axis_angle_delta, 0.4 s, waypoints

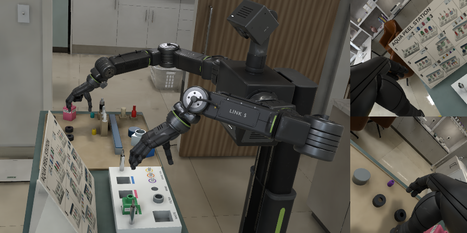R 607 -376 131, 0 1 -100, 100 -4 0, 67, tips 12 -1 105, 20 79 105, 5 79 106, -9 34 55, -18 33 50. L 453 343 290, 0 0 -100, -100 0 0, 81, tips 13 10 103, 18 -89 104, 3 -90 105, -11 -90 102, -24 -88 86. Base. Camera 676 1289 836, -25 -89 -39, -97 23 11

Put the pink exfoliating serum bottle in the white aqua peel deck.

right position: 4.0 -17.0 -1.5; rotation: -0.01 0.00 -1.00 26.4; gripper: 6.9; index: 0.0 0.0 0.0; middle: 0.0 0.0 0.0; ring: 0.0 -0.1 0.0; little: 0.0 0.0 0.0
left position: 0.0 0.0 0.0
base: 0.0 0.0 0.0
